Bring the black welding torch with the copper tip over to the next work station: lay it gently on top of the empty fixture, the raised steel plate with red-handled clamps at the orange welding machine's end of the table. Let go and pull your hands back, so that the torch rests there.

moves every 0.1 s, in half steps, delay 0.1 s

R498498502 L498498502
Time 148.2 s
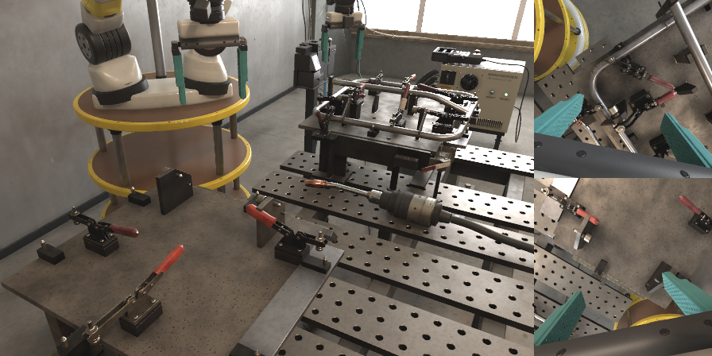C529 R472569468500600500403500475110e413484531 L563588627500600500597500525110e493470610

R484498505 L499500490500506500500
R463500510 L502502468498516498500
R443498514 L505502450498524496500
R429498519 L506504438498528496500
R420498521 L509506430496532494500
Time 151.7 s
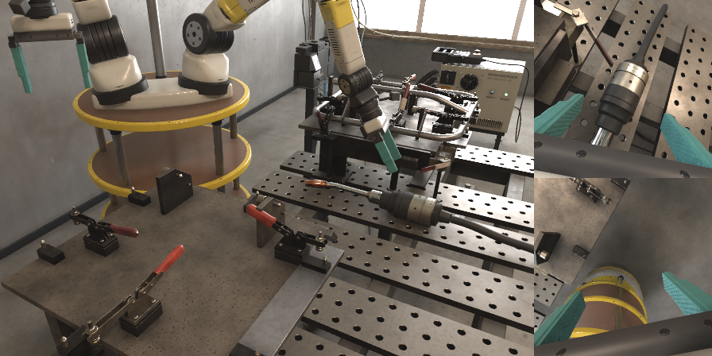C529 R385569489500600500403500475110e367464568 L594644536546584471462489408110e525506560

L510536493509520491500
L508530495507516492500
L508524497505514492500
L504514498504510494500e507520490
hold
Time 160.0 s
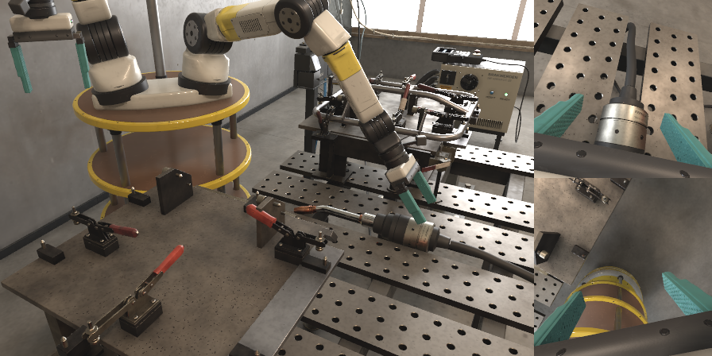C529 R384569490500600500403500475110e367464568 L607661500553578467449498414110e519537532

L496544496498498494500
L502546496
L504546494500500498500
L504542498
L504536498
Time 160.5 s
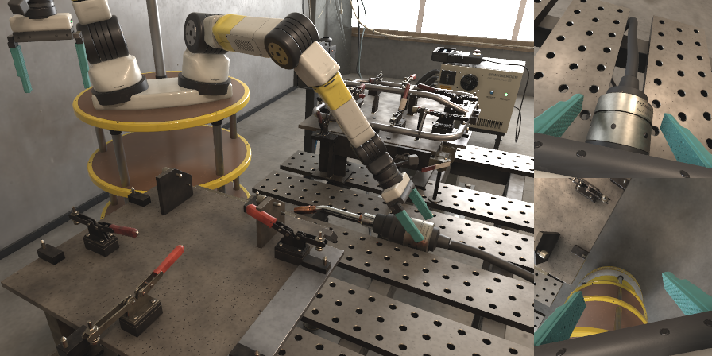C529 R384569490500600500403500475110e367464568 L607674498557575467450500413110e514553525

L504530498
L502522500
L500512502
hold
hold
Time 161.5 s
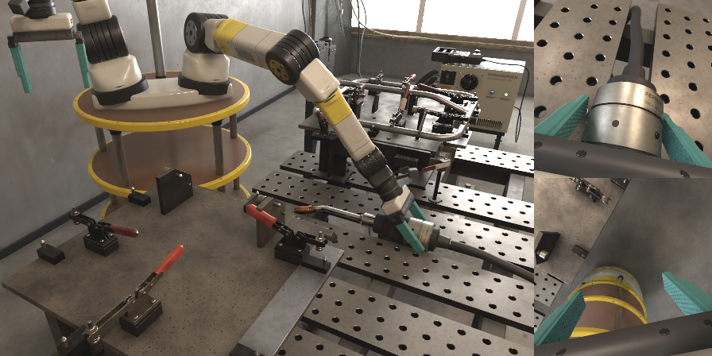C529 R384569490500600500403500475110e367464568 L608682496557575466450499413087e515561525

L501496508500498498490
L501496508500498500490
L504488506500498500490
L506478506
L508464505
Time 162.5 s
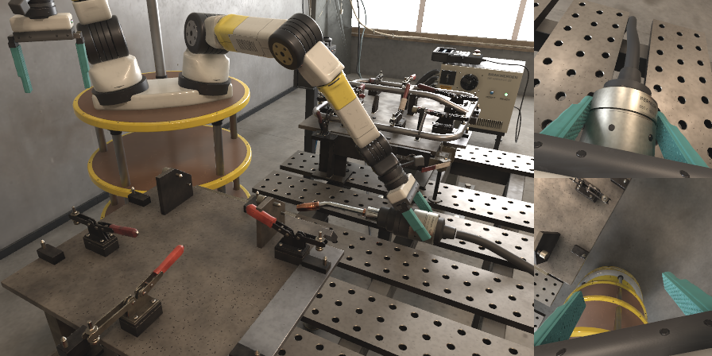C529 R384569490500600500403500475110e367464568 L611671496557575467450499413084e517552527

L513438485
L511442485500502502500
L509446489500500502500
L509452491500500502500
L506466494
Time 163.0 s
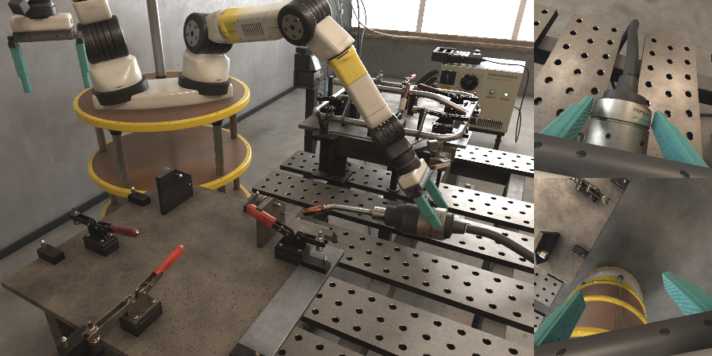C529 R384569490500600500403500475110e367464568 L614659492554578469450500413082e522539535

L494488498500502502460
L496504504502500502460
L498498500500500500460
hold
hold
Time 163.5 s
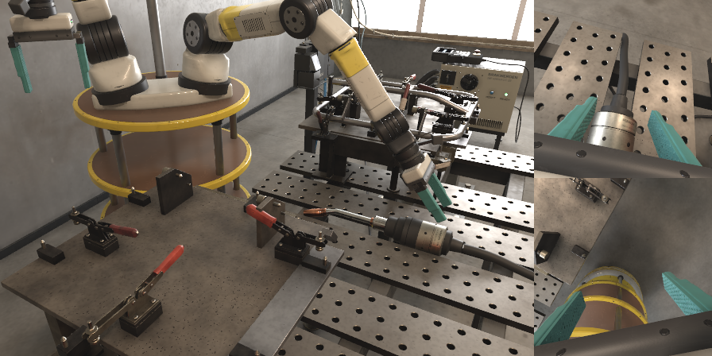C529 R384569490500600500403500475110e367464568 L615655491555578468450500413063e524536537

L498500502500500500460
L498500502500500500466
L498498502
hold
hold
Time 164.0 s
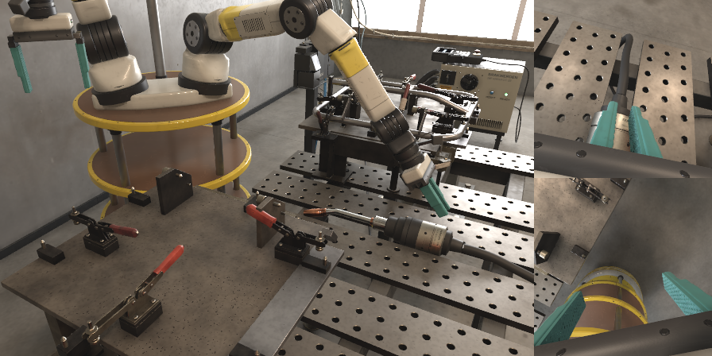C529 R384569490500600500403500475110e367464568 L615655491554578468450500413007e524536537

hold
hold
hold
L498498502500500498540
L498498502500500498540
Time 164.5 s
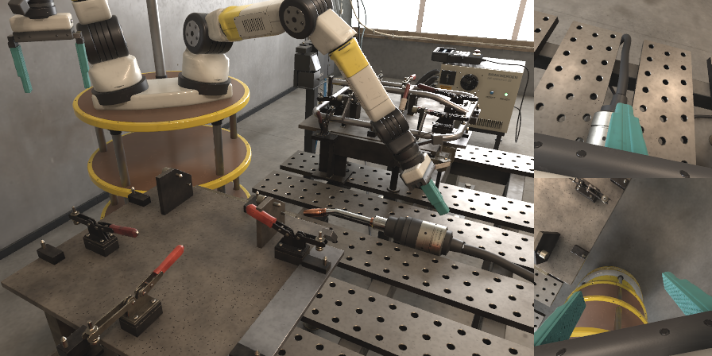C529 R384569490500600500403500475110e367464568 L615655491555578468450500413000e524536537

L498498502500500500540
L500496502500500500540
L500496500500500500540
L498498500500500500540
L498498502500500500540
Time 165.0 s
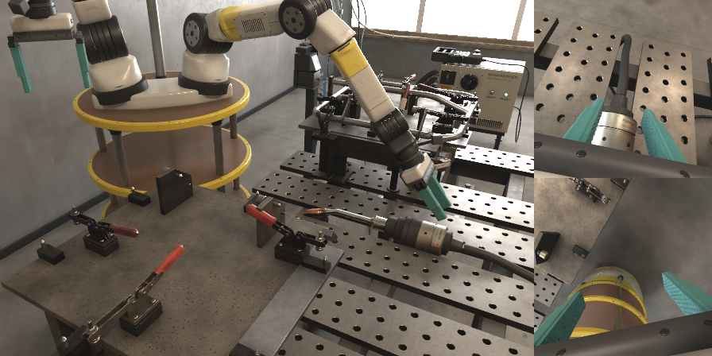C529 R384569490500600500403500475110e367464568 L615655491555578469450500413064e523536536

L498498502500500500535
hold
hold
L498500502
L498504502
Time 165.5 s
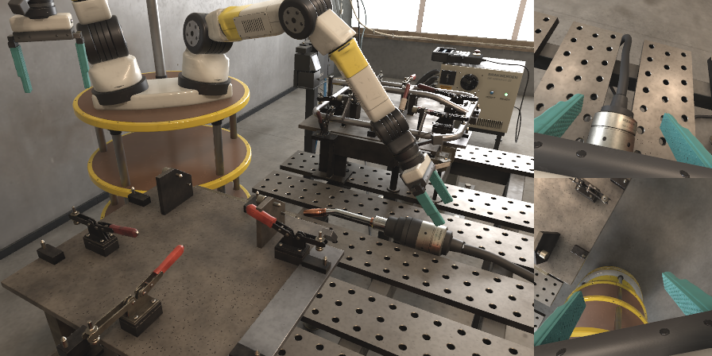C529 R384569490500600500403500475110e367464568 L615655491555578469450500413109e523536537

L498512502
L496520504
L495528508
L495536510
L495540508
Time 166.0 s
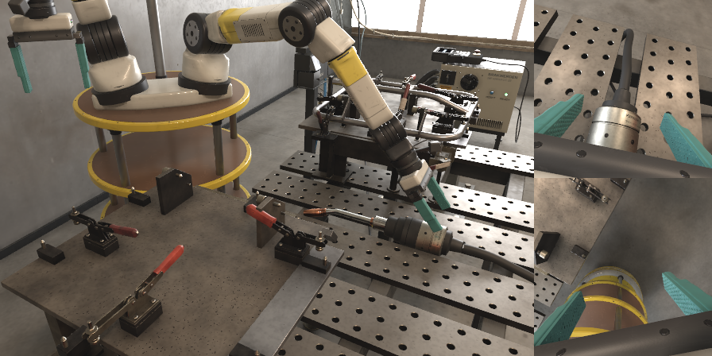C529 R384569490500600500403500475110e367464568 L614661492555578469450500413109e523541535

L496542506
L498542504500500500500
L500544504
L500542502
L500540502
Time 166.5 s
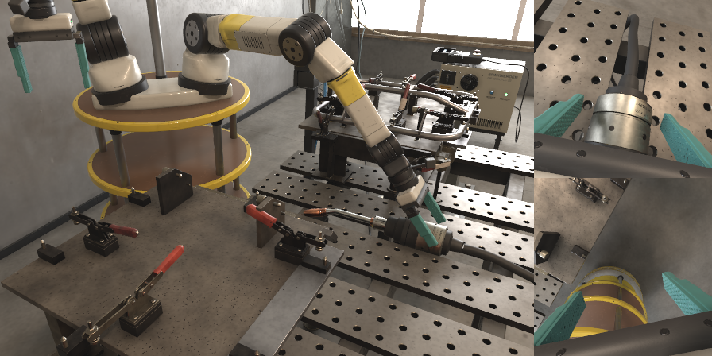C529 R384569490500600500403500475110e367464568 L614674493554578469450500413109e523552533

L502534500
L502526500
L500518502
hold
L498498502500502500500
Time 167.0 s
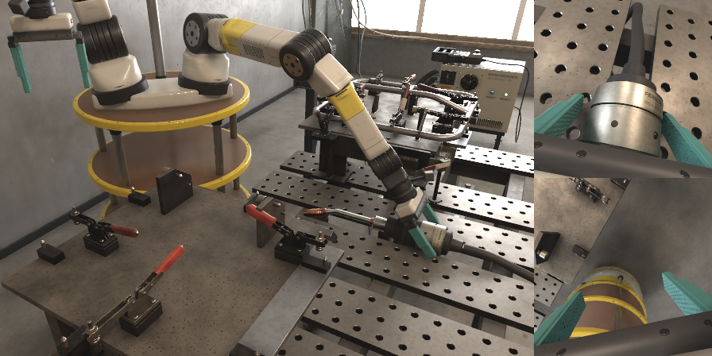C529 R384569490500600500403500475110e367464568 L615682493554578469450500413109e524561533

L498496500
L500498500500500500460
L498498500500500500460
L498498502500500500460
hold
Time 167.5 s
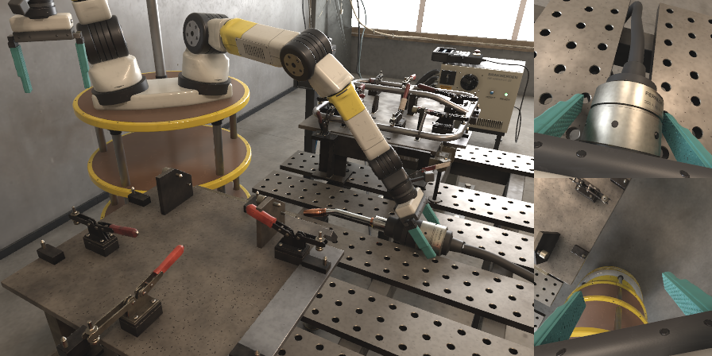C529 R384569490500600500403500475110e367464568 L615682493554578469450500414108e524561533

L498496500500500500460
L502496506500498500490
L500492504496498502490
L500482504483498509490
L500472502471498516500
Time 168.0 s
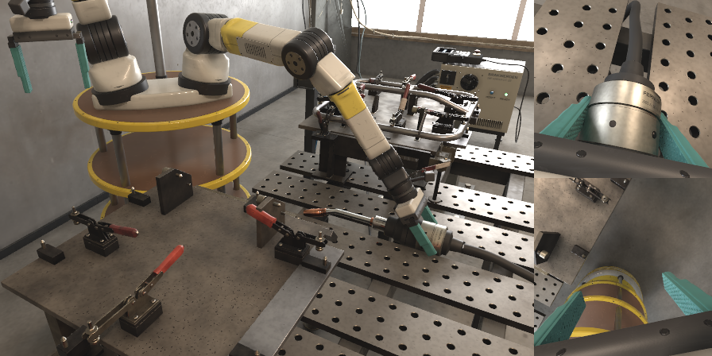C529 R384569490500600500403500475110e367464568 L614682492552578466449497414084e525561534

L500468498467498520500e576470597
L501466492467498520500
L499462482465500520500
L498458474461502519500e548508587
L500454470463502520500
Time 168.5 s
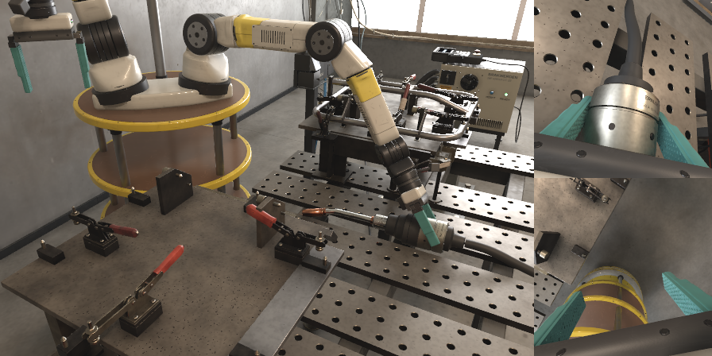C529 R384569490500600500403500475110e367464568 L614677490539572444454462419084e541556556

L498454468465502522500
L498452462465502522500
L494446462467500522500
L495446458469500522500
L493454455471500520500
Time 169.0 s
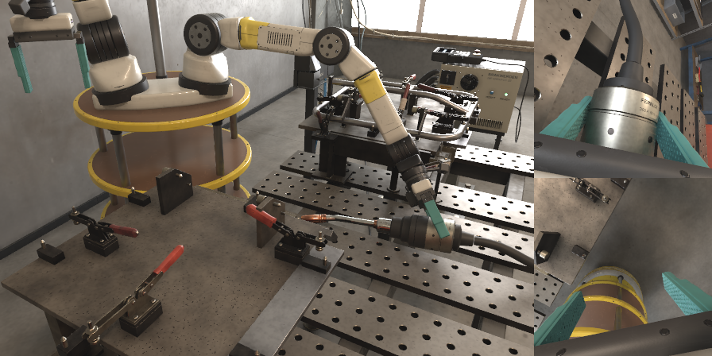C529 R384569490500600500403500475110e367464568 L614668481526558423466431436083e547563567

L493464459475502516500
L496466468481500513500
L495470478487500509500
L495478486494500506500
L496484496
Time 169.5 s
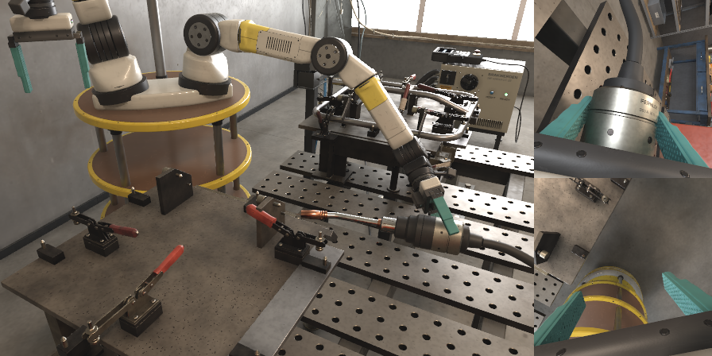C529 R384569490500600500403500475110e367464568 L613662471520548415475418448084e545569565

hold
hold
hold
hold
hold
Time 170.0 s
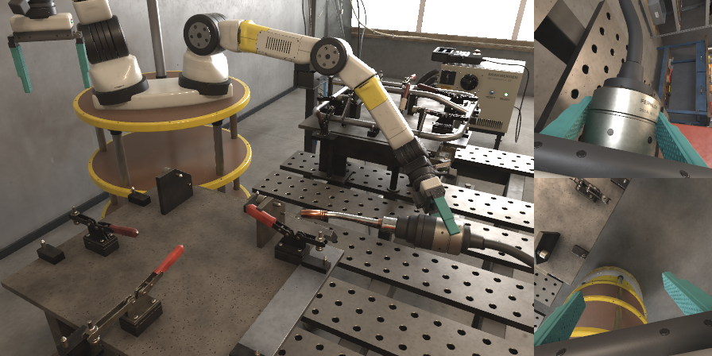C529 R384569490500600500403500475110e367464568 L614662471520548415476418448084e545569565

L496486504
L494486504
L496486504
hold
hold
hold
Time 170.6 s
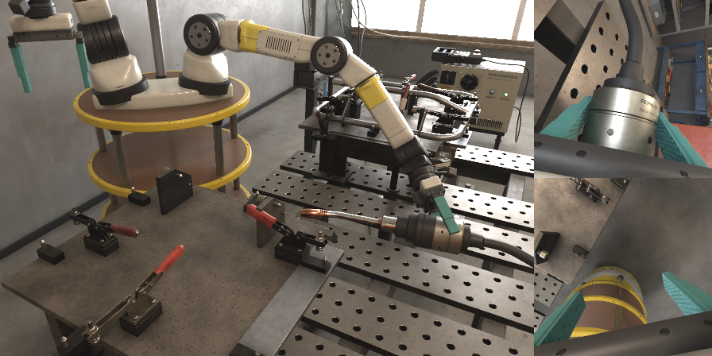C529 R384569490500600500403500475110e367464568 L613662471520548415476418448084e545569565

L496474500496500504500
L496458496
L497442492496500504500
L497434490496502504500
L497424488494502504500
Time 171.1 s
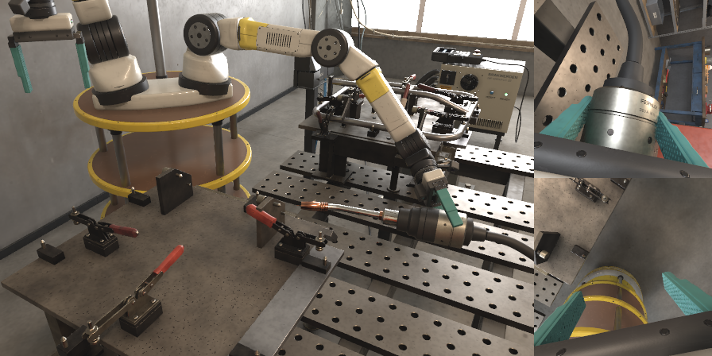C529 R384569490500600500403500475110e367464568 L613654469519547414478417449084e546564565

L499414486494500504500
L499404482494500506500
L499398480492500505500
L499396480492500503500
L494394476492500501500e490452497
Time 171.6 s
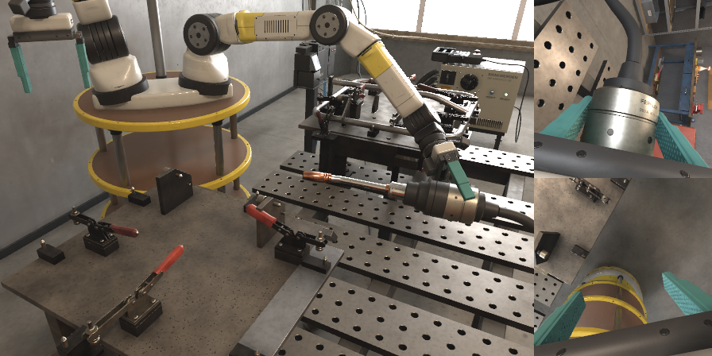C529 R384569490500600500403500475110e367464568 L613632464517546413483414452084e544548563

L484394469492500501500
L474396464492500501500
L463404457492500501500
L455414453492500501500
L445426450492502499500
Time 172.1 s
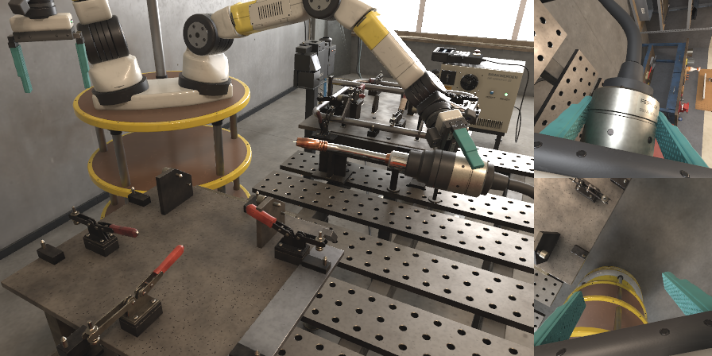C529 R384569490500600500403500475110e367464568 L607609454515544411488412454084e539531561

L437436450492502497500e483470491
L429446447492502497500
L427452449492502499500
L421458453492504499500
L419464455
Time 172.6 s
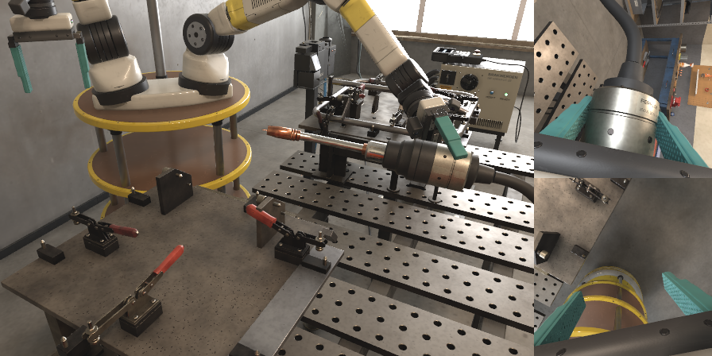C529 R384569490500600500403500475110e367464569 L589597439515541410489410457084e532520557

L417468457494504498500
L415470458
L410476462496504498500
L408482466
L410484466496506498500
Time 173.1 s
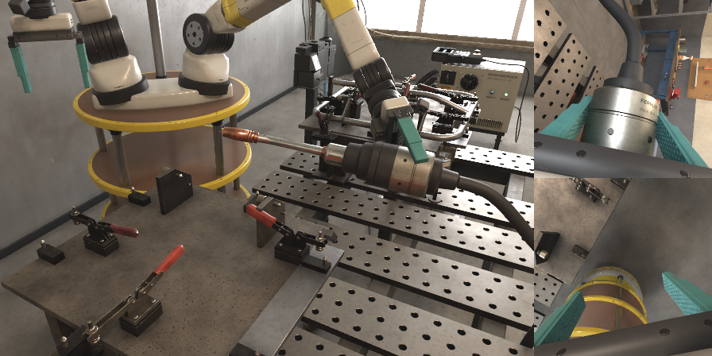C529 R384569490500600500403500475110e367464569 L565593426514541410488410457084e524513552

L410486466
L410488468496506496500
L404488470
L404490470496506498500
L404490468496506498500
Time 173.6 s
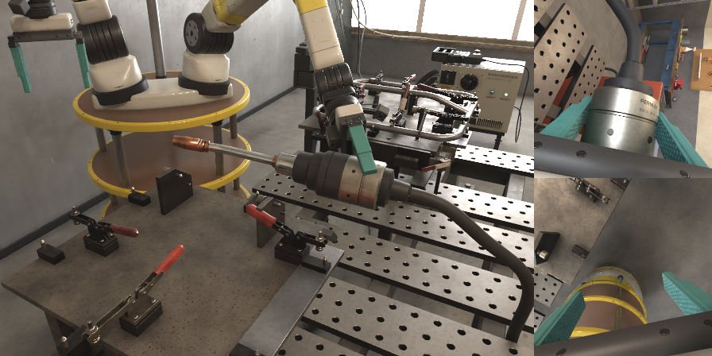C529 R384569490500600500403500475110e367464569 L541594417512542410486411457084e511507542

L408490470496506496500
L412488472
L420498473500504498500
L425492477500506496500
L435494482498508496500
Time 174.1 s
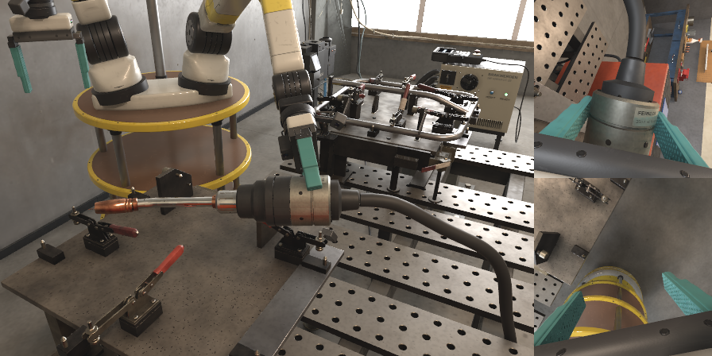C529 R384569490500600500403500475110e367464569 L518596408511545411484413454084e495504533

L443500484498508494500
L453510489499508492500
L460512491498508494500
L470512494500508494500
L476508496498508494500
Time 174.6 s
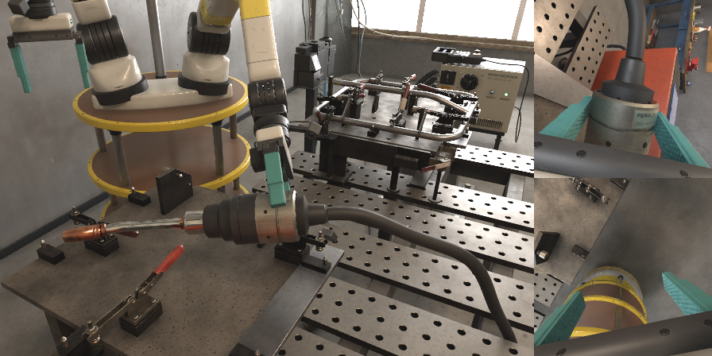C529 R384569490500600500403500475110e367464569 L505601405508548413479415451085e486506527

L484496499
L492488499
hold
hold
hold
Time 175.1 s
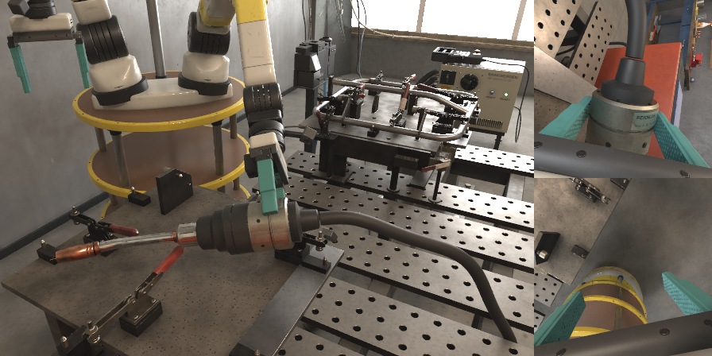C529 R384569490500600500403500475110e367464569 L503603404507549413478416451085e485507526

R507504484496492498500
R518512465492484495500
R527516450490480493500
R532518440489476491500
R536520434487470489500
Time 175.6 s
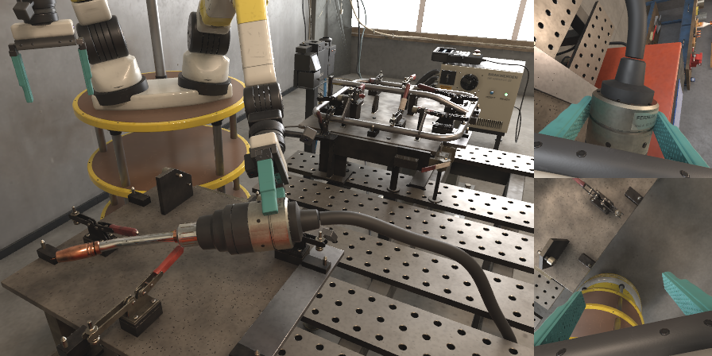C529 R389572481504600495407502463110e369465563 L503603404507549413478416451085e485507526

R539520428485468487460
R541522426485470487460
R541522426485470489460
R541522426483468489460
R541522428483468489465
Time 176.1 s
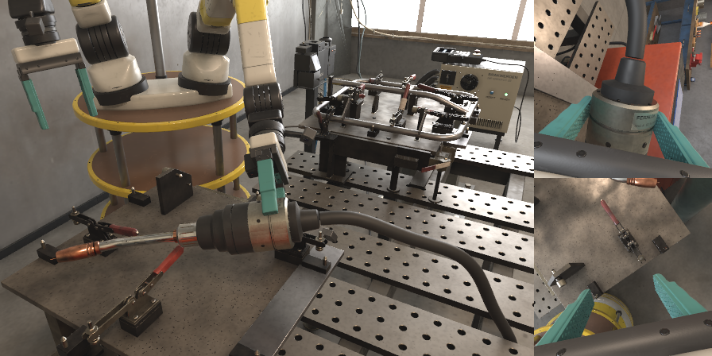C529 R401579460518597486423505437074e373469548 L503603404507549413478416451085e485507526

R543522429485468489500
R543522429485468487500
R541522428485470487500
R541522430485470487500
R543524431485468487500
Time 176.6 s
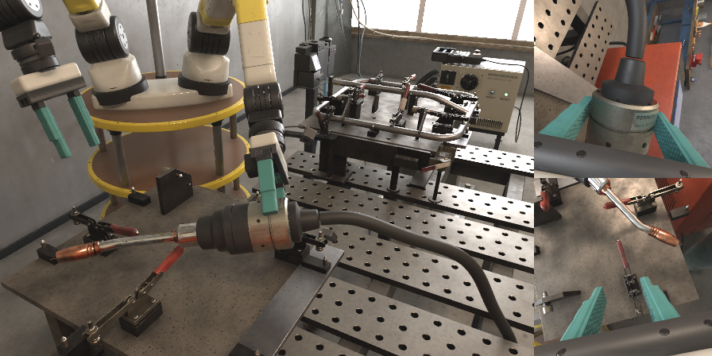C529 R413585439533592481446502416050e372478531 L503603404507549413478416451085e485507526

R542526433483468489500
R546530435483470489500
R548534437485470487500
R548538443487472489500
R545540453487474491500
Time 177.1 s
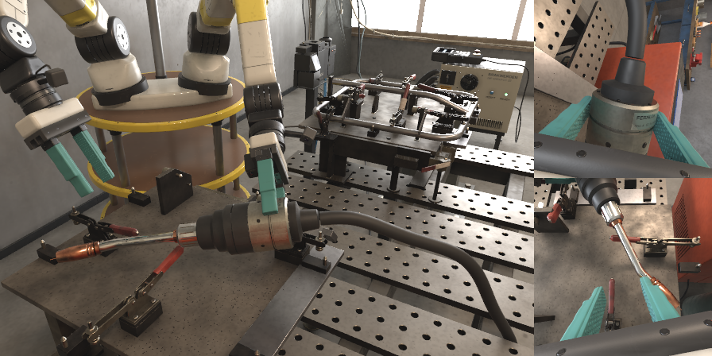C529 R425595421548585481473494404050e369494512 L503603404507549413478416451085e485507526

R543536463489478491500
R534534470491484491500
R528528478492488493500
R521522485494490496500
R512510495
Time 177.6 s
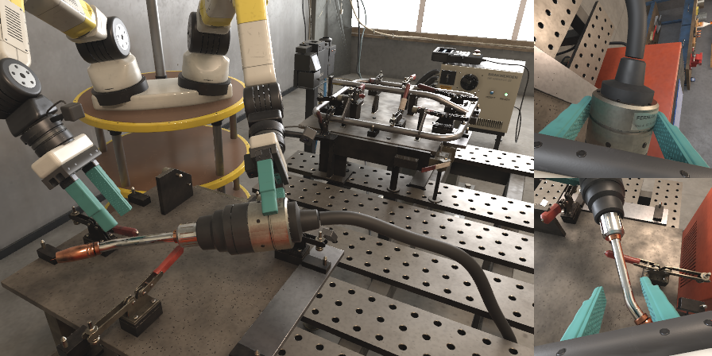C529 R436605411557581483489487401050e369511499 L503603404507549413478416451085e485507526

hold
hold
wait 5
R500496502
hold
R500498504
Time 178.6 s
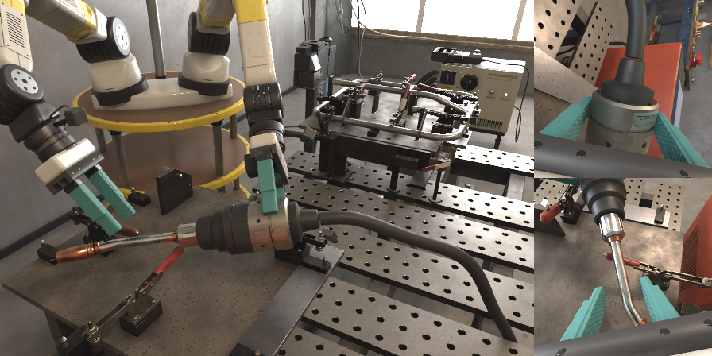C529 R437605411558580484491486401050e370513498 L503603404507549413478416451085e485507526

hold
R504504502500500500503
R512514499
R520524495
R524530494498500500496
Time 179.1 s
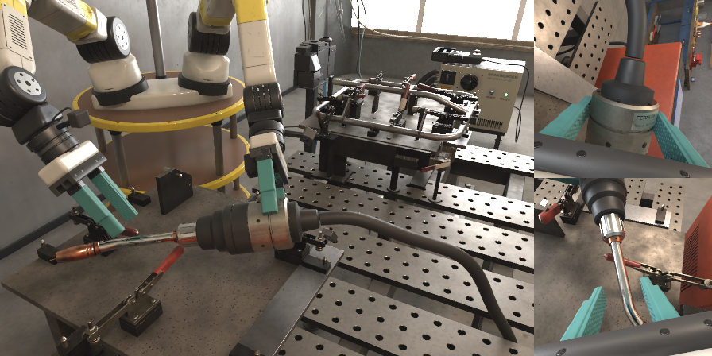C529 R438607410558580484491487401052e371514497 L503603404507549413477416451085e485507526

R526532494
R526530494
R522528495500500500505
R516520497
R510512501
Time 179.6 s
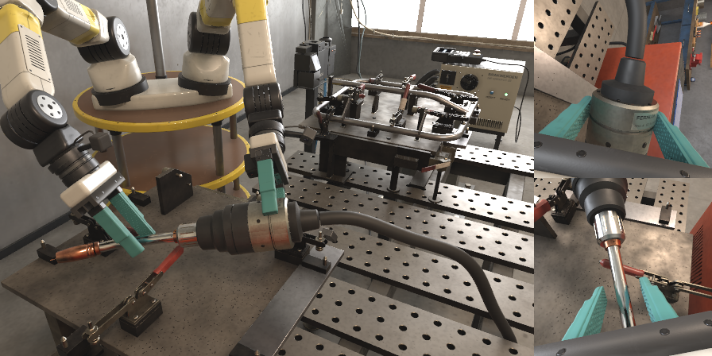C529 R445616408557580484491486401048e376522493 L503603404507549413478416451085e485507526

hold
hold
R500498502500500500467
hold
hold
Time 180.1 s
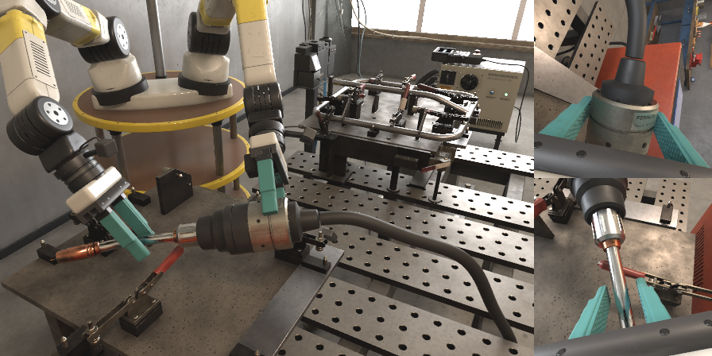C529 R447618408557580483491486401028e377523493 L503603404507549413478416451085e485507526

hold
R498496504
R497492508500504498500 L498484500490508499500
R497486512502506498500 L496482500484512501500
R497484516502508502500 L496480500480514503500
R495482518502510506500 L494480498478516505500
